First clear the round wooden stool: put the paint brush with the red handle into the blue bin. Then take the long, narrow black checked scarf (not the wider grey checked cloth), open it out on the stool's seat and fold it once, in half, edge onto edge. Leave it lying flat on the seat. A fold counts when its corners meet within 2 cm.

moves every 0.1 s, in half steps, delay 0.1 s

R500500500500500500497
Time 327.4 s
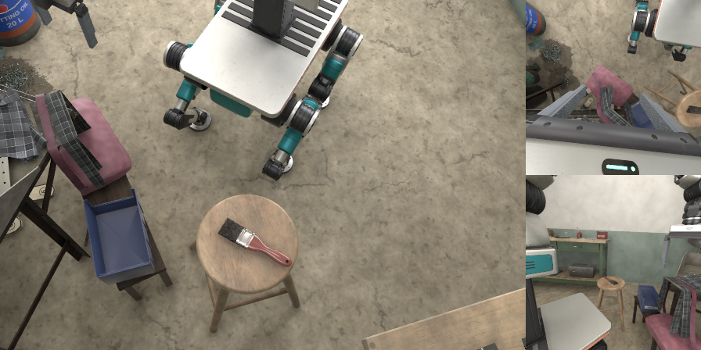C566 R392768460500600500588500453128e459647490

R518504483498494499500
R547510458497484501496
R576516429494474501500
R600522409493466500496
R612524397491460499500
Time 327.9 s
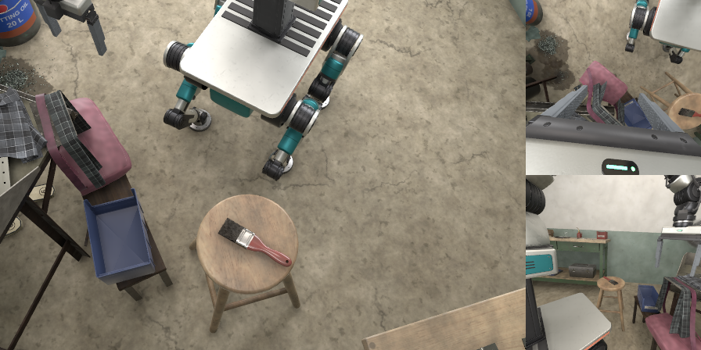C566 R400769452500600498592499462117e461646489

R620526393490458501496
R621526391490458501500
R622526392490458501496
R621528391491460499500
R621528391489458498496
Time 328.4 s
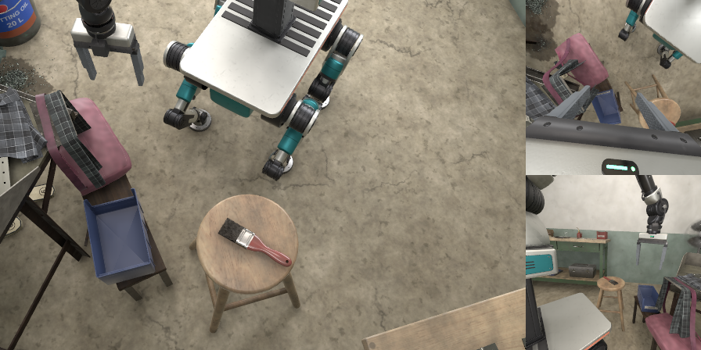C566 R426775429501600491600498492109e468643482

R621530391488458500500
R621532394488458500495
R621534394490458501500
R621536394490456501495
R620538393489458498500
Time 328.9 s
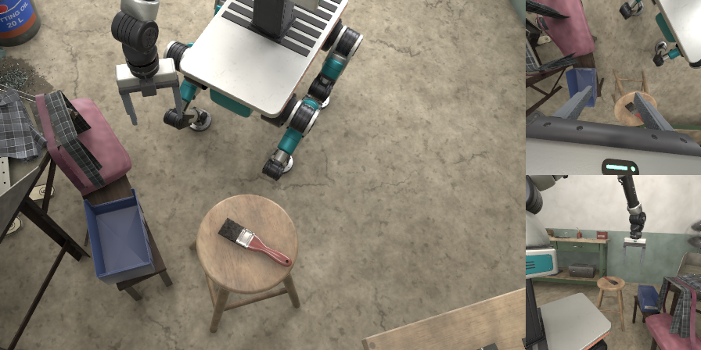C566 R452782406504599485597499523095e473646472

R620540395490460496494
R619544394491462495500
R620548395491462495495
R619550397493462493500
R618552399493462493494
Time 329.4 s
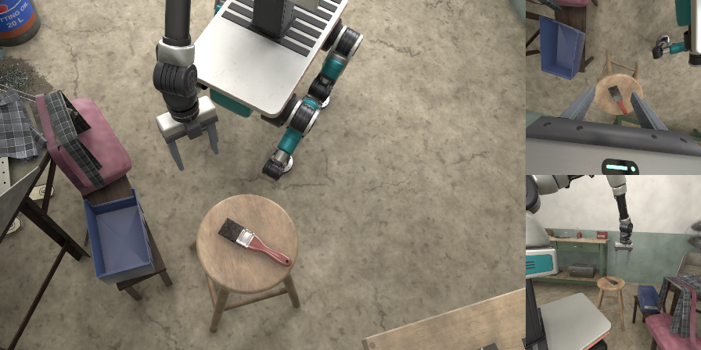C566 R477791383512597481586499551084e477657458

R618556399493462493500
R617558401491462495494
R617560401491462495500
R617560401491462495494
R616562402491462495500
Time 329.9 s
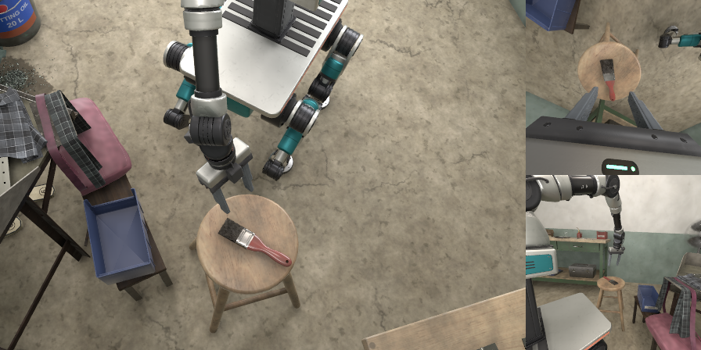C566 R503803361522596482568498574066e483676443

R616562402493460493500
R597564419493466496500
R568566443495478497500
R536554468
R514532485497496498500
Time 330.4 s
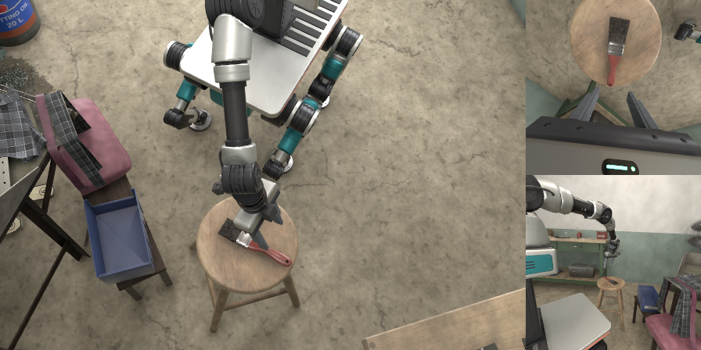C566 R523817344530594485548499588066e496705432

hold
hold
hold
hold
R500502500
R500510500e502506501
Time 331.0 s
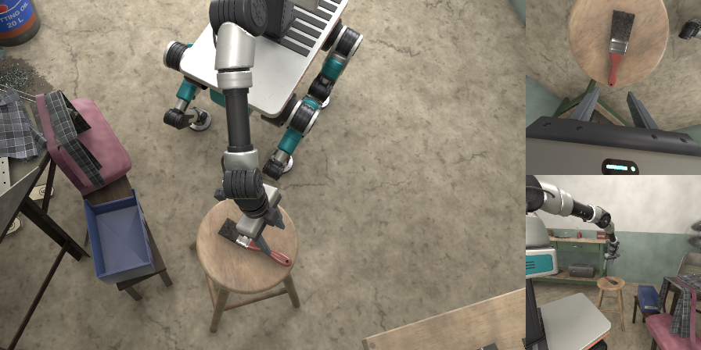C566 R524820343531594484547500588066e498711431

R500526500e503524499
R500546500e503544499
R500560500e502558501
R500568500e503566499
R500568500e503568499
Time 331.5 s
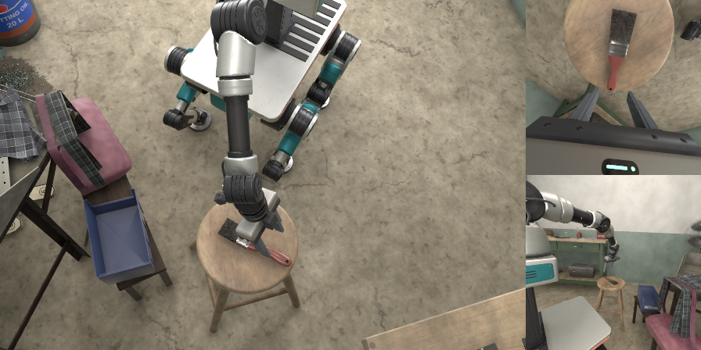C566 R524828343531594484547500588066e498717431

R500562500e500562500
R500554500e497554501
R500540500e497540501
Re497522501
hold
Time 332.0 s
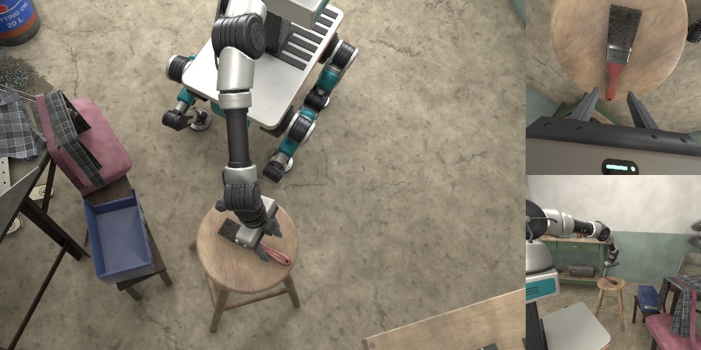C566 R524840343531594484547500588066e498730431

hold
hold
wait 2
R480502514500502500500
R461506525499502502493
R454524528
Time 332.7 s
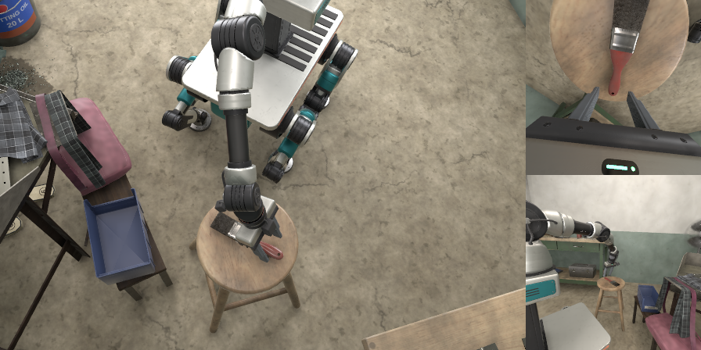C566 R524840343530594484547500588066e498730431

R462544524502502501490
R477552514
R488544509
R496526502
hold
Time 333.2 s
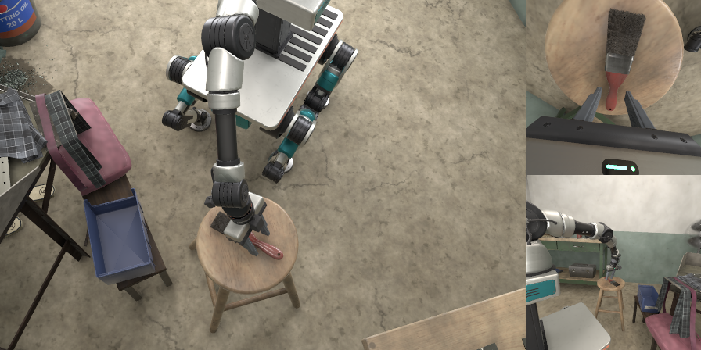C566 R517848348530594484549500587056e493733433

R501504498
hold
hold
hold
R500500500500500500460
R500500500500500500460
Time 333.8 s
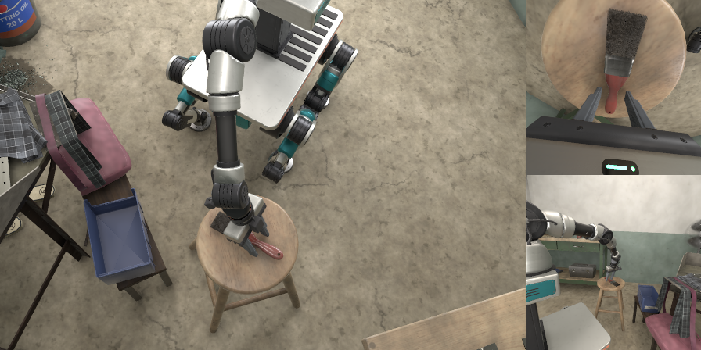C566 R517849348530594484549500587056e493734433

R500500500500500500460
R500500500500500500469
hold
hold
R497488501
R490466501
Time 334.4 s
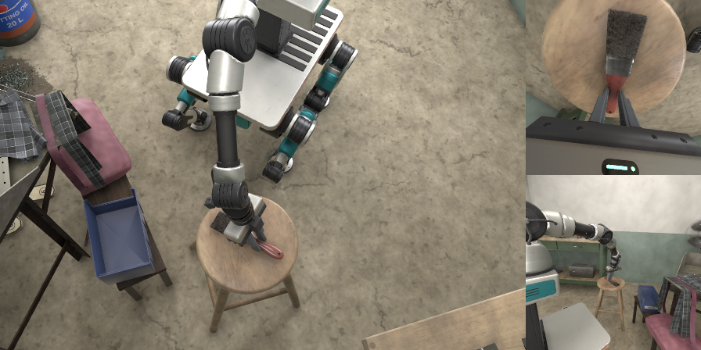C566 R517849348530594484549500587023e493734433

R469438500497508498500
R442418499495518497500
R408412500491532495500
R385412500489542491500
R366424500487546490500
